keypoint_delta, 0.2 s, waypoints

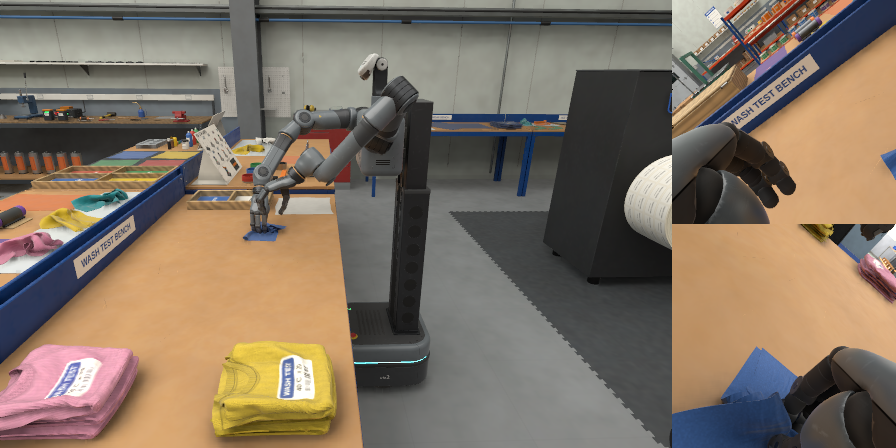R -284 589 1533, 0 100 1, -5 1 -100, 0, tips 18 44 121, 25 59 125, 6 61 124, -13 56 121. L -216 451 1357, -17 98 -3, 97 18 14, 41, tips 16 -18 123, 26 -76 125, 6 -76 124, -15 -76 121. Base. Camera 606, 0 35 94, 100 -1 0

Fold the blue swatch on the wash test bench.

R500503500501500501501501501t503524488i498481492m500489496r500498500 L499500500505502500496500498t500500500i500500500m500500500r500500500 B500500500
